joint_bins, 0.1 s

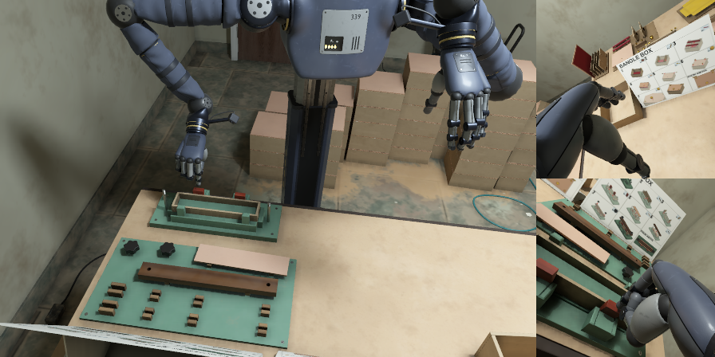R joints 29 94 -110 130 -51 -62 139, 260 -411 90, 28 -5 -96, 93 -26 28, 0, tips 21 44 81, 18 46 124, 6 44 74, -10 40 66, -23 39 60. L joints 77 14 -44 97 40 -115 51, 576 61 463, 0 0 -100, -100 0 0, 96, tips 15 12 123, 21 -106 124, 4 -106 125, -13 -107 122, -28 -104 102. Torso joints 794. Base. Camera 1207 -367 902, -75 13 -65, 14 99 3

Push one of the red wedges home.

128 127 128 126 127 128 129 0 128 128 128 128 128 128 128 128 128 128 128 128 128 128 128 128 128 128 128 128 128 128 255 128 128 128 128 128 128 128 128 128 128 128 128 128 128 128 128 128 128 128
